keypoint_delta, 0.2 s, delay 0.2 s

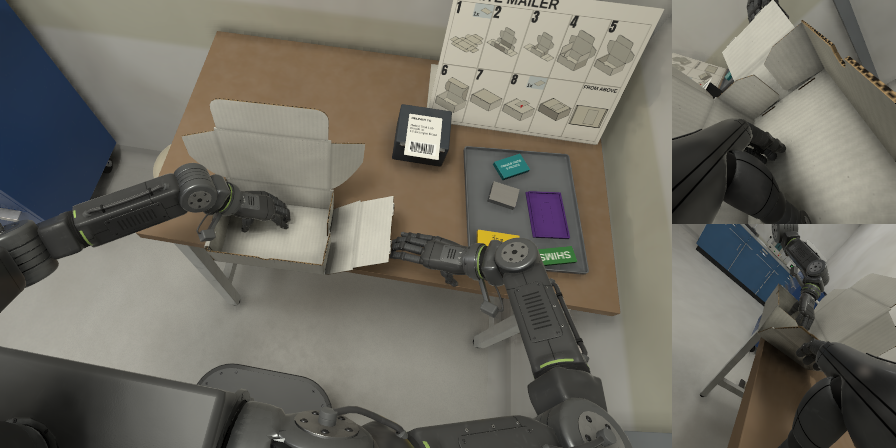R 177 798 267, -24 97 10, -90 -26 36, 81, tips 13 -31 89, 18 110 89, 4 110 91, -11 111 87, -26 105 70. L -146 839 378, 2 100 1, -99 2 -14, 77, tips 12 6 105, 17 -84 106, 3 -83 105, -11 -86 103, -23 -86 87. Base. Camera 1652, 1 91 42, 100 -1 0

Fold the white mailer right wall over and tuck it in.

R445489508499500499499500499t500500500i500500500l500501499 L499509500494499498503501499t501501500i500499500m500498501r500500500l500500500
